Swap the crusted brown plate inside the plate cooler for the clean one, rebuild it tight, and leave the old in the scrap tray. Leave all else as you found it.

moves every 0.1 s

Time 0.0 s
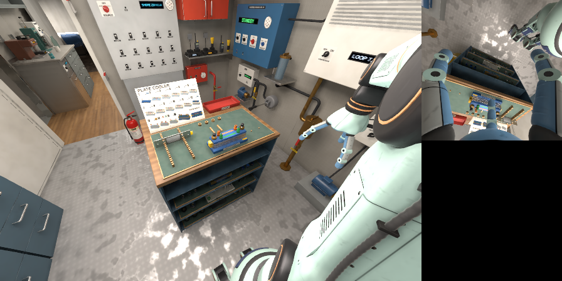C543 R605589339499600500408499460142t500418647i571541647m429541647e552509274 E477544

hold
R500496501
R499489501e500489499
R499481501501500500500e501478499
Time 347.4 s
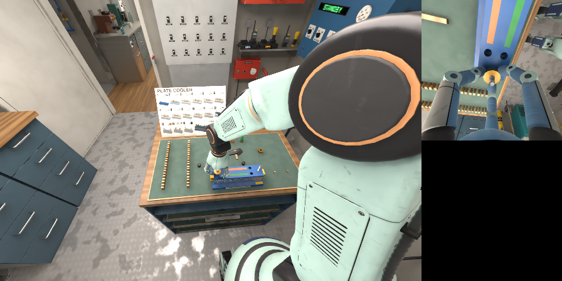C548 R509641330500600499465499406026t500479646i519511647m482511646e537514280 E495549

R500500500500558499500t500515493i479489489m518489490
R500500500500558499500t500516493i479488488m519488489
R500500500500558500500
R500500500500558500500
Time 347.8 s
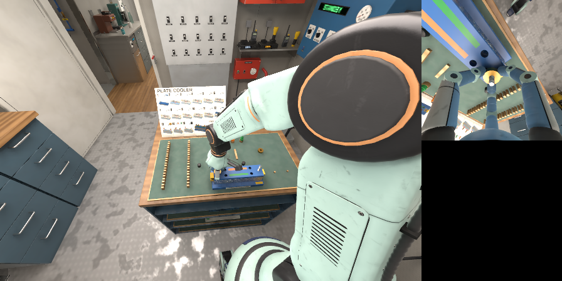C548 R509641330500600499406500467025t500479646i518511646m482510646e536514280 E495549

R500500500500558500500
R499500500500558500500
R500500500500559500500
R500500500500558500500
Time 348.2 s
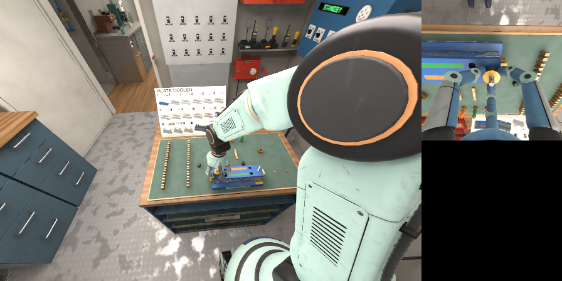C548 R509641330500600499409501541025t500479646i518511646m482510646e536514280 E495549

R500500500500559500500
R500500500500559500500
R500500500500559501500
R500500500500558501500
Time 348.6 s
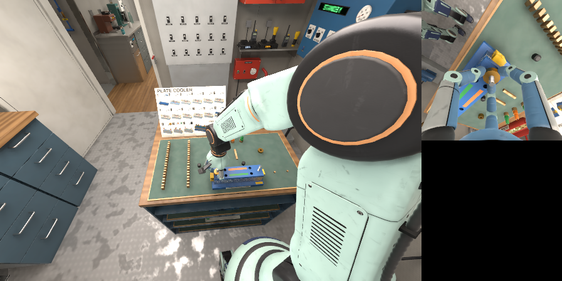C548 R509641330500600499474501597025t500479646i518511646m482510646e536514280 E495549

R500500500500558500500t500516492i481488489m520490489
R500500500500558500500
R500500500500558500500
R500500500500558500500
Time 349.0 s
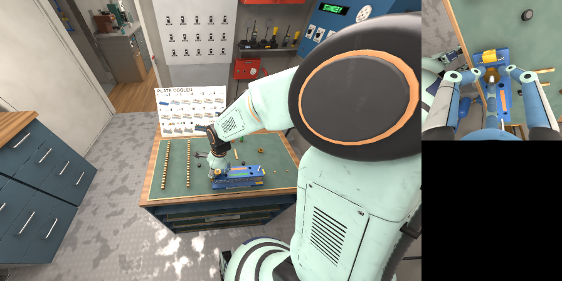C548 R509641330500600499558501581025t500479646i518510646m482510646e536514280 E495549

R500500500500558500500
R500500500500558500500
R500500500500559500500
R500500500500559500500
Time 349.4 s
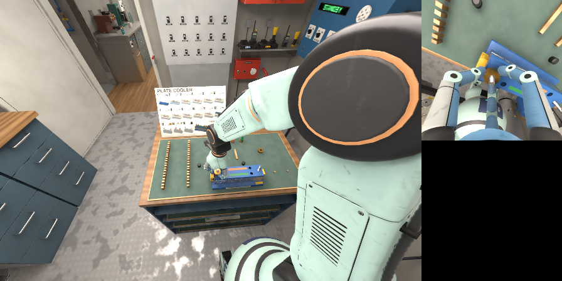C548 R509641330500600499600500507025t500479646i518510646m482511646e536514280 E495549

R500500500500558500500
R500500500500554500500
R500500500500533500500
R500500500500513500500
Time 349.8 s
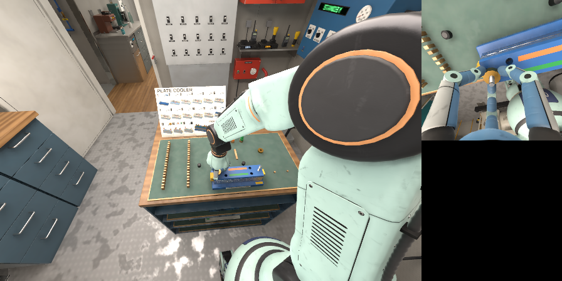C548 R509641330500600499572500431025t500479646i518510646m482511646e536514280 E495549

Rt500513494i483490491m516490491
Rt500511495i486492493m513492493
Rt500508496i489494495m510494495
R500500500500499500500t500503499i496498499m504498499
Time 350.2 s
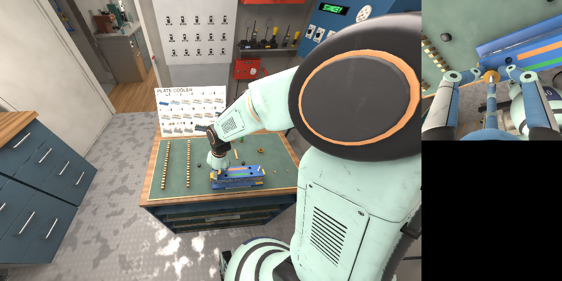C548 R509641330500600499571500429026t500479646i518511647m482510646e536514280 E495549

R500500500500498500500t500499500i501500500m499501500
R500500500500496500500t500497500i503501500m498502500
R500500500500491500500t500496500i504502500m496503500
R500500500500472500500t500493500i507504500m493504500
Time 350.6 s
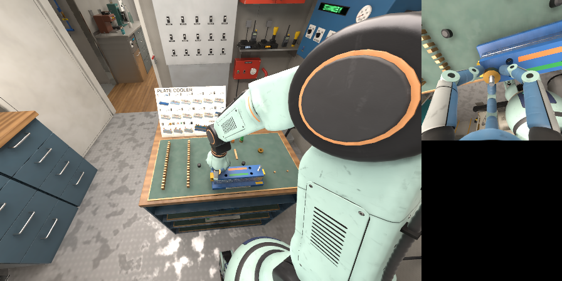C548 R509641330500600499579500439034t500475646i522512647m479513647e536514280 E495549

R500500500500453500500i505503500m495503500
R500500500500445500500t500497500
R500500500500443500500
R500500500500442500500
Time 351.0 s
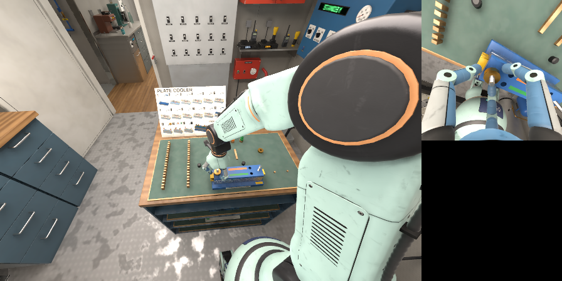C548 R509641330500600499598500518043t500470647i526515647m475515647e536514280 E495549

R500500500500442500500
R500500500500443500500
R500500500500443500500
R500500500500443500500
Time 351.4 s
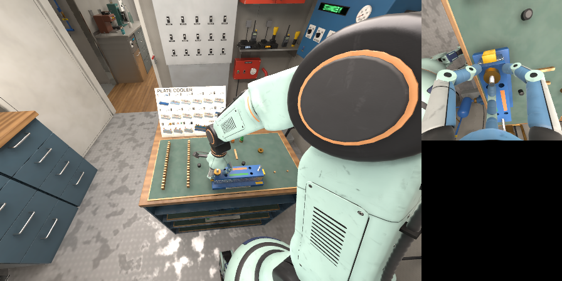C548 R509641330500600499550501586043t500470647i526515647m475515647e536514280 E495549

R500500500500442500500
R500500500500442500500
R500500500500442500500
R500500500500443500500
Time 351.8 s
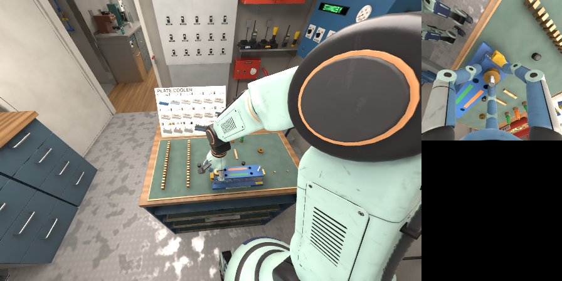C548 R509641330500600499466501594043t500470647i526515647m475515647e536514280 E495549

R500500500500443500500
R500500500500442500500
R500500500500442500500
R500500501500442500500
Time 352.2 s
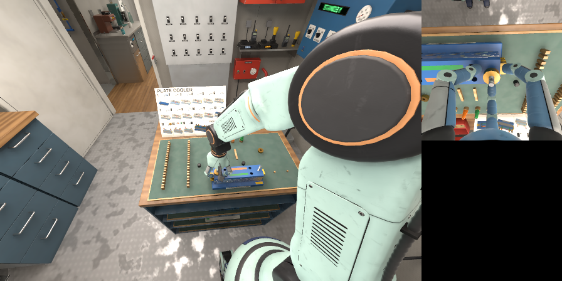C548 R509641330500600499406500535043t500470647i526515647m475515647e536514280 E495549

R500500501500442500500
R500500500500443500500
R500500499500443500500
R500500500500442500500
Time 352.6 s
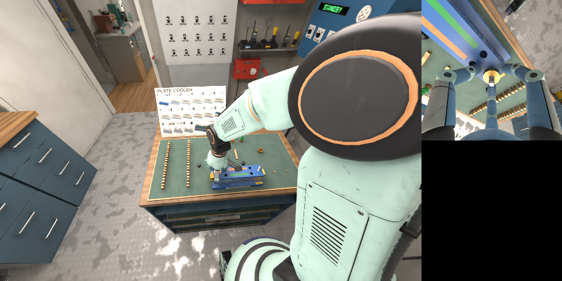C548 R509641330500600499413499450043t500470647i526515647m475515647e536514280 E495549

R500500500500443500500
R500500500500443500500
R500500500500442500500
R500500500501442500500
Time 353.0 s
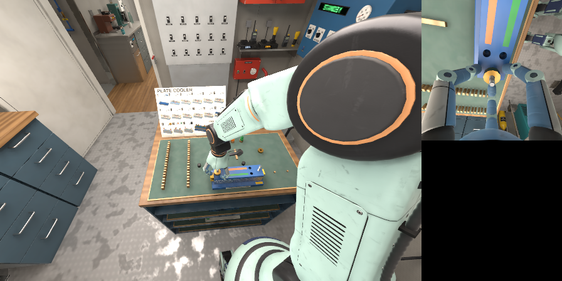C548 R509641330500600499482499402043t500470647i526515647m475515647e536514280 E495549

R500500500501447500500
R500500500500467500500
R500500500
R500500500500498500500
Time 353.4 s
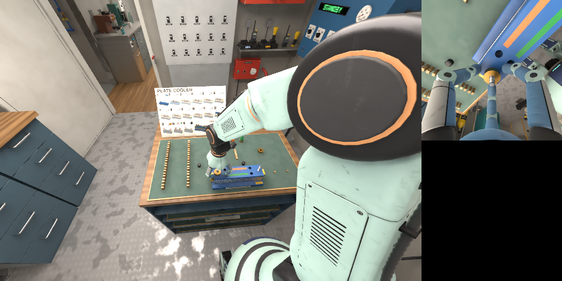C548 R509641330500600499522499402043t500470647i526515647m475515647e536514280 E495549

hold
hold
Rt500505500i495497500m504497500
hold
Rt500505500i495497500m504497500
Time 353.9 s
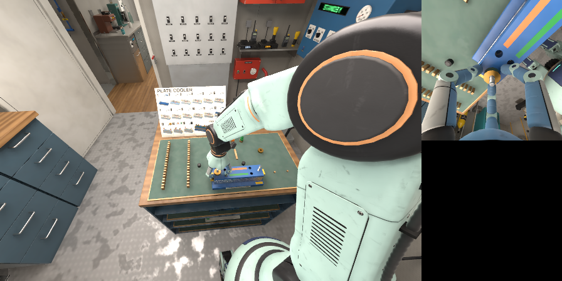C548 R509641330500600499522499403036t500474647i523513647m477513647e536514280 E495549

Rt500505500i495497500m504497500
Rt500505500i495497500m504498500
Rt500505500i497499500m505498500
R500500500500504500500t500501499i497499498m502499499
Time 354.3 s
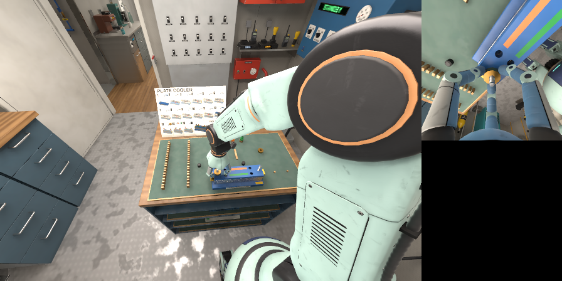C548 R509641330500600499522499403029t500478647i520511648m480511647e536514280 E495549

R500500500500525500500t500512494i483490491m516491492
R500500500500547500500t500523487i470483480m528483481
R500500500500558500500t500524487i469483479m528483480
R500500500500559500500t500526485i467482476m530482477
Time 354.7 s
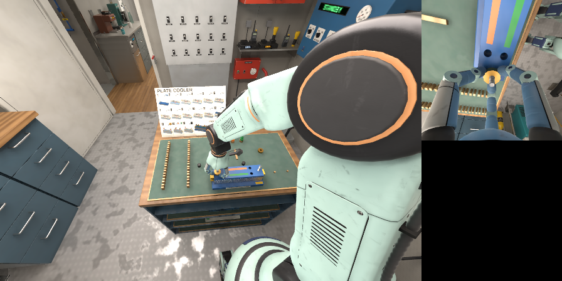C548 R509641330500600499464499407025t500480646i518510646m482510646e536514280 E495549

R500499500500559500500t500528484i465480473m533481474
R500499500500559500500t500529482i464479471m535480472
R500499500500559500500
R500499500500559500500
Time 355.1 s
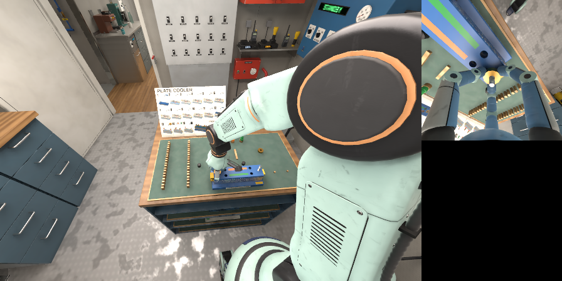C548 R509641330500600499405500469024t500480645i518510646m483510646e536514280 E495549

R499499500500559500500
R499499500500560500500
R499499500500560500500
R499499500500559500500
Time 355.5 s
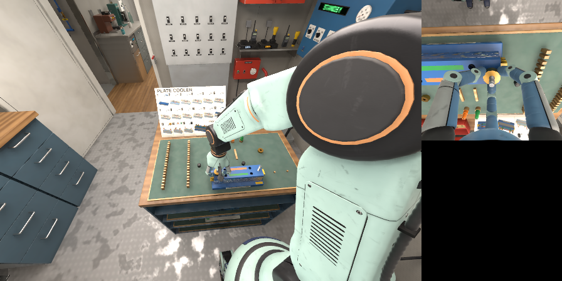C548 R509641330500600499417501555024t500480645i518510646m483510646e536514280 E495549

R500499500500559500500
R500499500500560500500
R500499500500560500500
R500499500500560500500
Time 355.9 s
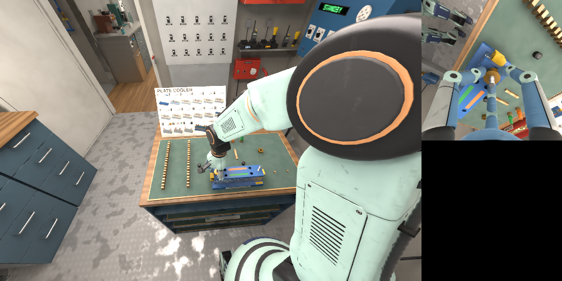C548 R509641330500600499491501600024t500480645i518510646m482510646e536514280 E495549

R500499500500559500500
R500499500500559500500
R500499500500560500500
R500499500500560500500
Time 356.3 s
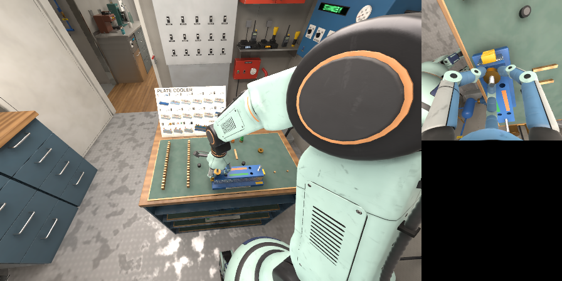C548 R509641330500600499572501569024t500480645i518510646m482510646e536514280 E495549

R500499500500559500500
R500499500500559500500
R500499500500559500500
R500499500500556500500t500526485i466483474m531480475
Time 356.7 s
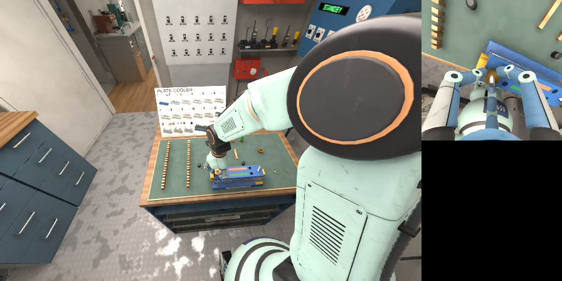C548 R509642330500600499599500487019t500483644i516507645m485509645e536514280 E495549

R500500500500534500500
R500500500500512500500
Rt500522488i471485480m526482481
R500500500t500521488i471486480m525483481
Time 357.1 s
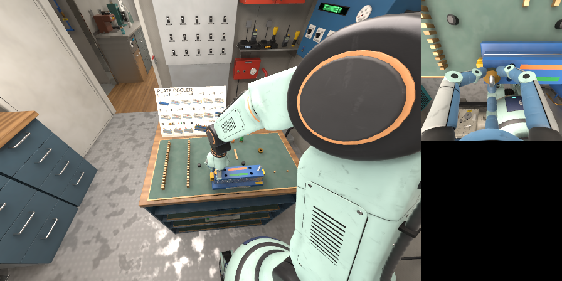C548 R509641330500600499591500458021t500482645i517508646m484510645e536514280 E495549

R500500500500503500500t500526484i466483474m530480475
R500500500500522500500t500528483i465482472m532479473
R500500500500538500500
R500500500500529500500t500526485i467483475m530480476
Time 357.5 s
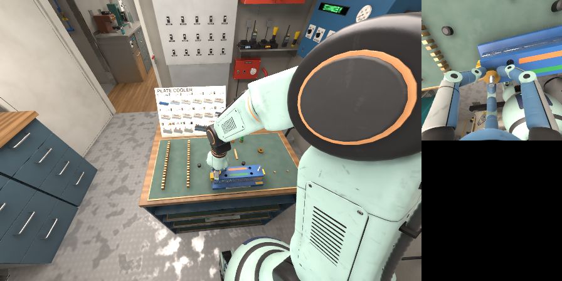C548 R509641330500600499574500433022t500481645i517509646m483510645e536514280 E495549

R500500500500511500500t500520490i472487483m524483483
Rt500521489i471486481m525482482
Rt500525486i468484477m529480478
Rt500520489i473487483m524484483
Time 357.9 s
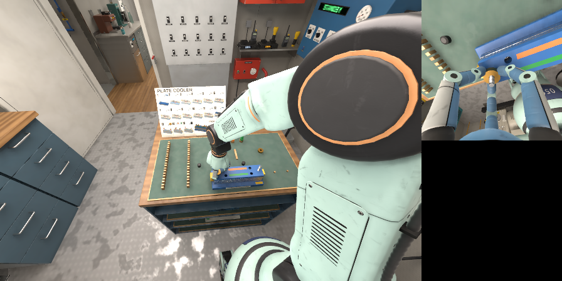C548 R509641330500600500567500426024t500480646i518509646m483510646e536514280 E495549

Rt500507497i490495496m509494496
Rt500499500i501500500m499501500
Rt500497500i502501500m498502500
Rt500496500i504502500m496502500
Rt500492500i507505500m493504500
hold
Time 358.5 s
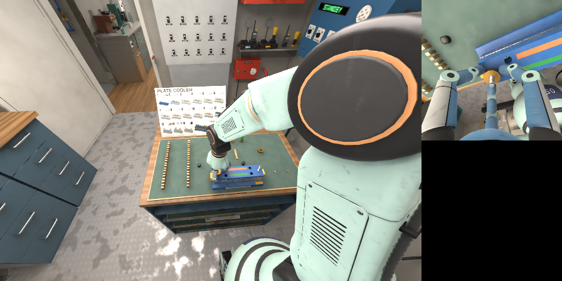C548 R509641330500600499567500426035t500474646i523512647m478513646e536514280 E495549

Rt500497500i503503500m496502500
hold
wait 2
R500500500500499500500
R500500500500496500500
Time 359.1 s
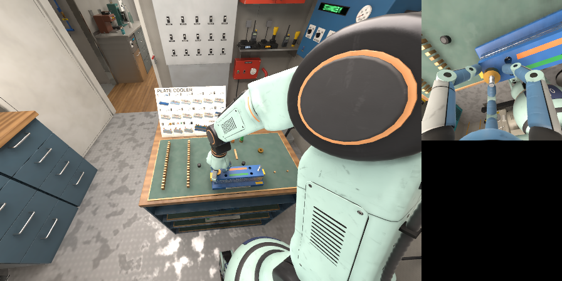C548 R509641330500600499568500426043t500471646i526515647m474515646e536514280 E495549

R500500500500490500500
R500500500500472500500
R500500500500452500500
R500500500500443500500
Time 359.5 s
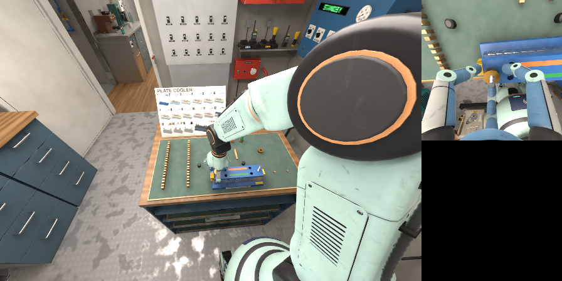C548 R509641330500600499592500460043t500471646i526515647m474515646e536514280 E495549

R500500500500441500500
R500500500500441500500
R500499500500445500500
R500499500500466500500
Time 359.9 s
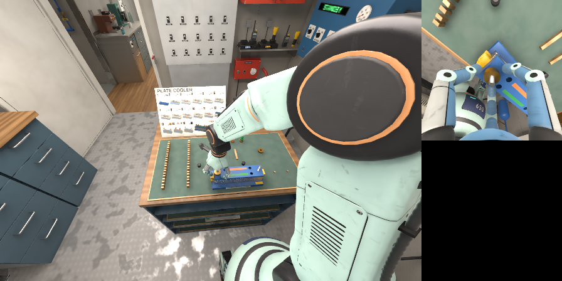C548 R509641330500600499590500544043t500471646i526515647m474515646e536514280 E495549

R500500500500488500500
hold
hold
Rt500504501i495497500m503498501
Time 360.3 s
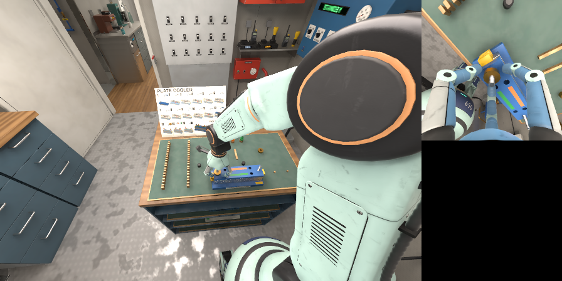C548 R509641330500600499585500553043t500471646i526515647m474515646e536514280 E495549

hold
Rt500505500m504498500
Rt500506500i495497500m505497500
Rt500506500i495497500m505497500
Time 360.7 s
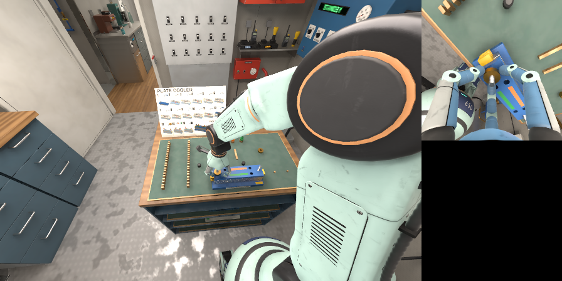C548 R509641330500600499585500553030t500477647i520512647m479512647e536514280 E495549

Rt500505500i495497500m505497500
R500500500500504500500t500502499i498499499m501499499
R500500500500524500500t500513494i484491491m515491492
R501501500500546500500t500524487i471483480m529483481
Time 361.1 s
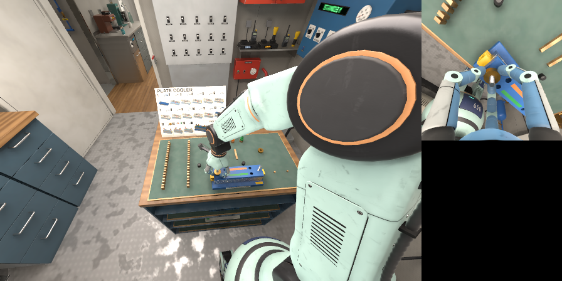C548 R509641330500600499592500540027t500479647i519510647m481511646e536514280 E495549

R501500500500557500500t500531480i462479469m536479471
R500499500500559500500t500528483i464484474m531479476
R500500500500559500500t500529483i462485473m530477476
R501499501500555500500t500530482i460485471m530475474
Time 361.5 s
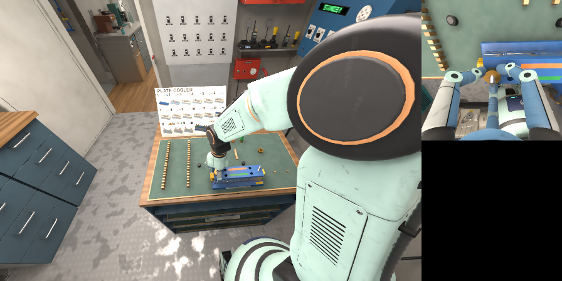C548 R509642330500600499585500447024t500481646i520506646m485513645e536514280 E495549

R501499500500534500500t500527484i462487474m527476477
R501499500500513500500t500530482i459486471m529474474
hold
hold
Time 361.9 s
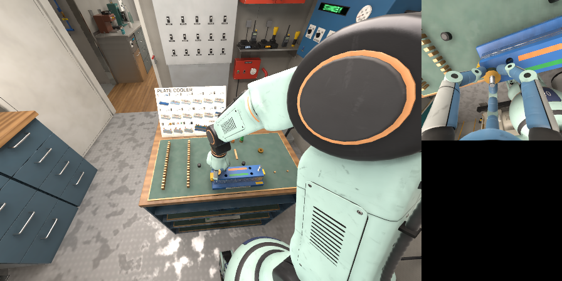C548 R509642330500600499572500431024t500481646i520507646m485512645e536514280 E495549

Rt500523487i469486480m524479482
Rt500508496i488496495m509492495
Rt500499500i501500500m499501500
Rt500497500i502502500m498502500
Rt500496500i504503500m496502500
Rt500493500i505506500m492502500
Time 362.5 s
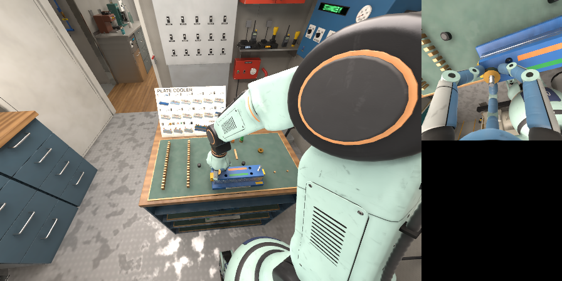C548 R509641330500600499572500431033t500476646i523509646m481515646e536514280 E495549

Rt500493500i504506500
Rt500496500i502504500m495500500
Ri500502500
hold
hold
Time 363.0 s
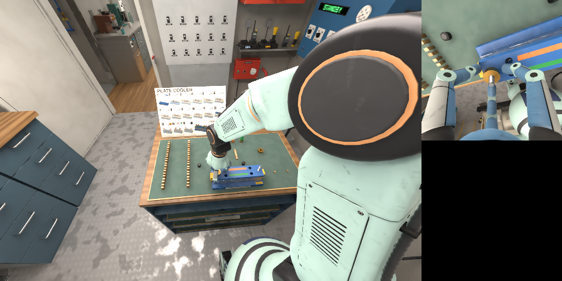C548 R509641330500600499572500431043t500470646i526514646m475515646e536514280 E495549

R500491500i500501500
R500482500
R500478500
R502478502500498499500
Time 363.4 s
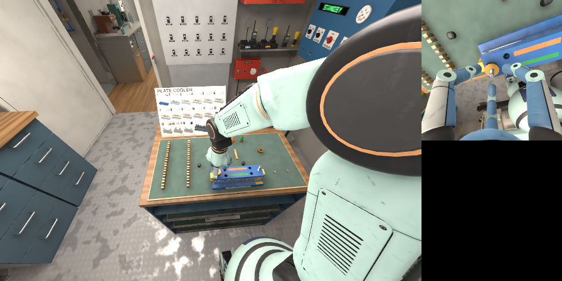C548 R509634330500600500572500431043t500470646i526515646m475515646e538512276 E495549

R511481509500488499500
R523486517500476500500
R534493523499465500500
R540497528500458499500
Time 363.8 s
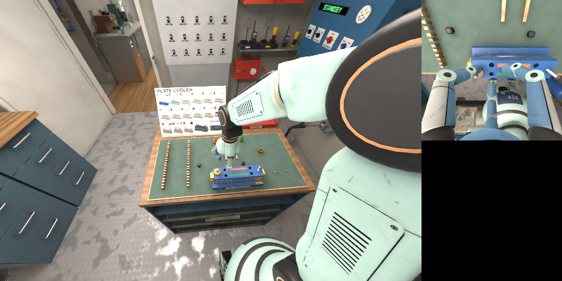C548 R520629338500600499594500465043t500470646i526515646m475515646e542511275 E495549

R542500530500455499500
R543501530500454499500
R543501530500454499500
R542500530501454499500
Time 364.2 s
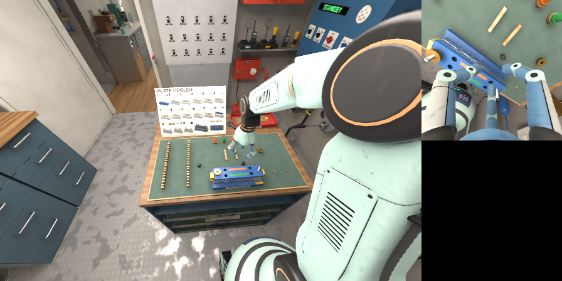C548 R539629351500600499594500533043t500470646i526515646m475515646e547514282 E495549

R542500530501454499500
R542500530500454500500
R543501530500454500500
R543501530500454499500
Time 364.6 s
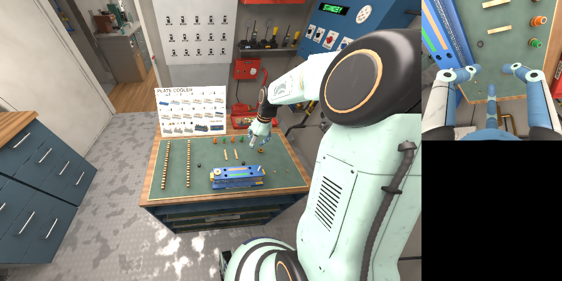C548 R555629363499600499559501581043t500470646i526515646m475515646e553518291 E495549

R541502529500455499500
R538505527500458500500
R529513521500468500500
R520522514501478499500
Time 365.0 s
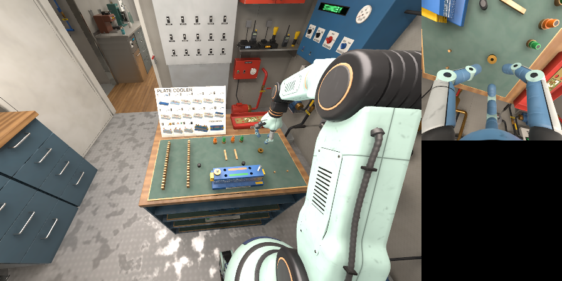C548 R572633375499600499499501600043t500470646i526515646m475515646e560526301 E495549

R510531507501488499500
R504537503501495500500
R501535501
R500528500
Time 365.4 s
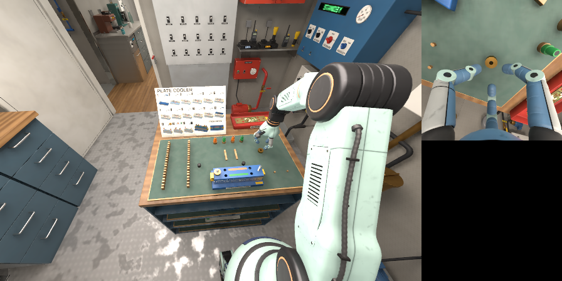C548 R574647376499600499491501600043t500470646i526515646m475515646e562532308 E495549

R500516499500500499500
hold
hold
hold
hold
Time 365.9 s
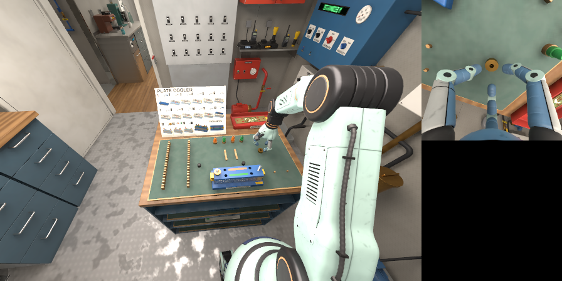C548 R574650376500600499491501600043t500470646i526515646m475515646e562534310 E495549

R500509500
R499518499
R499522499
R500519500
